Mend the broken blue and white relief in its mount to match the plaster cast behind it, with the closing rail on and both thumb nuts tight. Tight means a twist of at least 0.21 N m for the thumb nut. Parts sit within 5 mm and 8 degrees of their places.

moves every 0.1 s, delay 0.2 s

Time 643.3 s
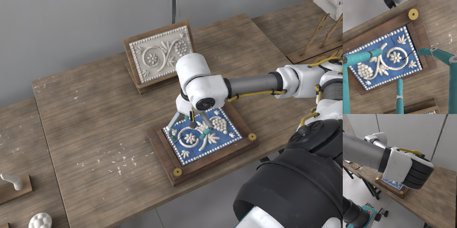C558 R509711370500600499409500542090t500448699i545526699m455525699e600643368

R525490523500478500500t500493500i507504500m494504500
R523489521500479500500t500498500i502501500m498501500
R517491516500484500500t500493500i506504500m494504500
R511494510500490500500t500490500i509505500m491505500
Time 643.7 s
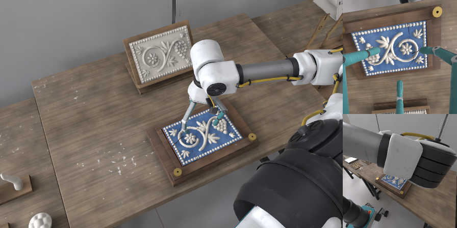C558 R518708379500600499401500517101t500443699i550529699m451528699e608631369

Rt500485500i513508500m487508500
R502498501501498500500t500483500i515508500m485509500
Rt500483500i515509500m485509500
Rt500483500i515509500m485509500
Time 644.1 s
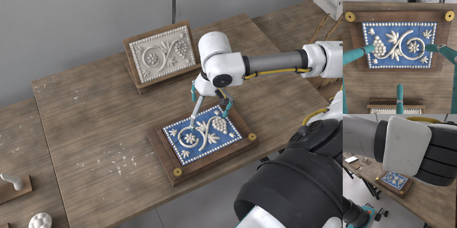C558 R522706383500600499400500505128t500429699i561535700m439535699e612624368

Rt500485500i513508500m487507500
Rt500491500
hold
R500499498t500501500m501500500
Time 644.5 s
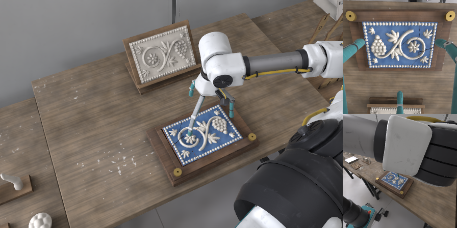C558 R522706383500600499400500504173t500407699i580547700m420546699e612623368

R503500497500499500500t500510503i488493504m513493504
R508501497500497500500t500502500i499499500m502499500
R520505495500492500500t500505499i496497499m504498499
R532510494500488500500t500507498i496497497m504497497
R541513493500484500500t500511500i492496499m508495499
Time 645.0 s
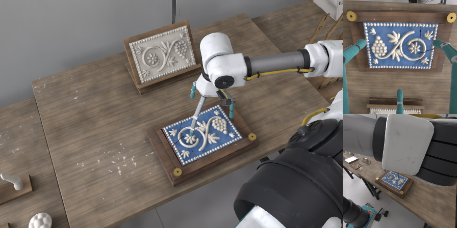C558 R524707383500600499400500502163t500411701i576544701m425544701e613622368

R545514492500483500500t500512500i491495500m510494500
R546513491500483500500t500512500i489494500m511494500
R545512491500483500500t500511500i490494500m511494500
R544512491500483500500t500512500i490494500m510494500
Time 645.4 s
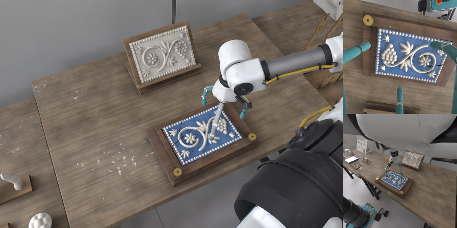C558 R537711381500600499401500484140t500424700i567539700m434538699e620606364

R544513492500482500500t500512500i490494500m511494500
R544515492500483500500t500512500i490494500m511494500
R544517492500483500500t500512500i490494500m511494500
R538522491500484500500t500512500i490494500m511494500
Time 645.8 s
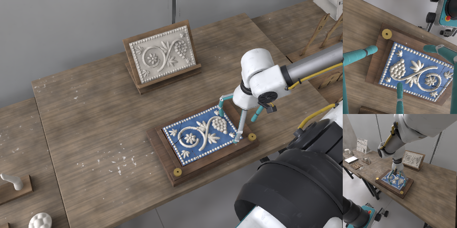C558 R553716379500600499407500464108t500440700i554531700m448530699e623588361

R531526491500486500500t500512500i490494500m510494500
R520523493500490500500t500512500i490494500m510494500
R512515495500494500500t500512500i490494500m510494500
R505507497t500512500i490494500m510494500
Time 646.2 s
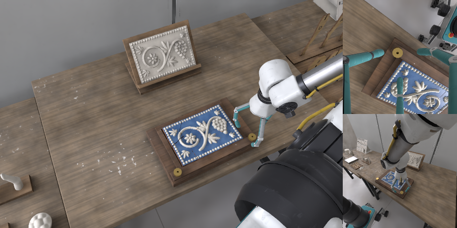C558 R566724376500600499415500447078t500456700i541524700m462522699e622580359

Rt500505500i489494500m509494500
Rt500505500i491495500m504497500
Rt500504500i495498500m503498500
Rt500507499i494497499m507496499
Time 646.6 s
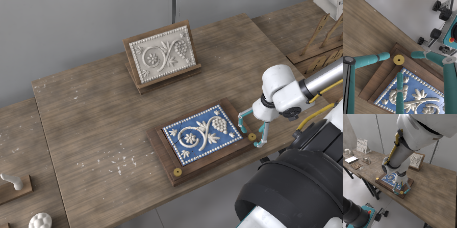C558 R568727376500600499417500444051t500468700i529516700m473515699e622582359

Rt500516496i481489494m521488494
Rt500499500i500499500m500501500
Rt500495501
Ri511506503m488507503
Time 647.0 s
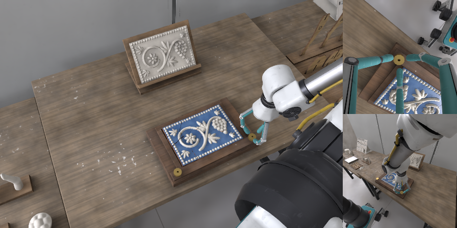C558 R568728376500600499417500444021t500480697i515509697m487507696e622582359

hold
R500501500
R499505501i499500500
R499508501t500505499i493497499m506496499
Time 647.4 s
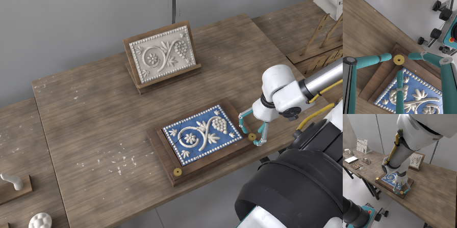C558 R568728376500600499417500444043t500472699i524514699m476514699e622582359

R499510499t500502500i498499500m501499500
R500510499t500506499i492495498m508495498
R500510498t500514496i483490494m517490494
R500507499t500501500i499499500m501500500
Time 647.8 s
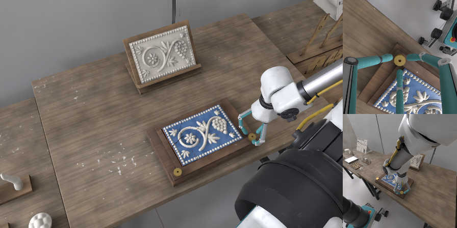C558 R568731376500600499417500444036t500475699i521512699m479512699e622584360

R500504499t500495502i506504503m494504503
R500503499t500493503i508505503m492505504
Rt500497501i504503501m496502501
Ri501500500m499500500
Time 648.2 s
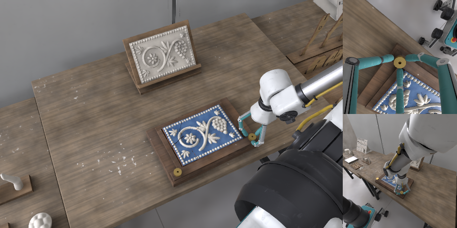C558 R568733376500600499417500444033t500476699i519511699m480511699e623587361

Rt500501500
Rm501500500
Rt500503500i497499500m503499500
Rt500506500i495498500m505498500
Ri495497500m504497500
Rt500505500i495497500m504497500
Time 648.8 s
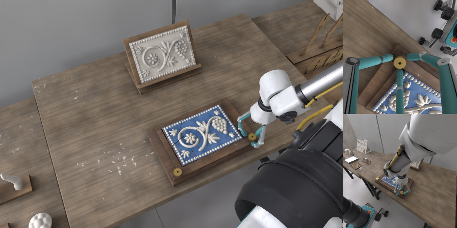C558 R568733376500600499417500444034t500477700i520512700m480512700e623588361

Rt500505498i494496498m506496498
Rt500515495i482489493m518490493
Rt500520492i476486489m524486489
Rt500519493m523487490
hold
Rt500521492i474484488m524484489
